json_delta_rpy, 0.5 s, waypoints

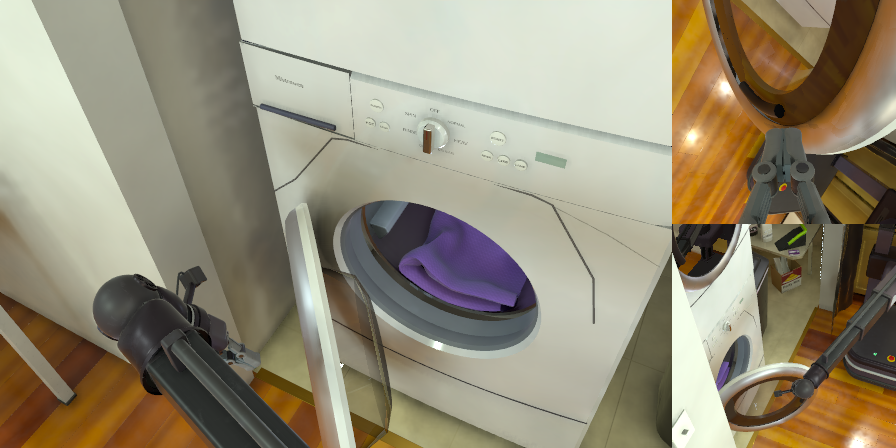R 852 -327 696, -43 -37 -82, -62 -54 57, 0. Camera 481 -38 1417, 39 -56 -73, -86 -50 -9

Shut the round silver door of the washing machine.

{"arm": {"position": {"x": -3.1, "y": -1.3, "z": -7.4}}}
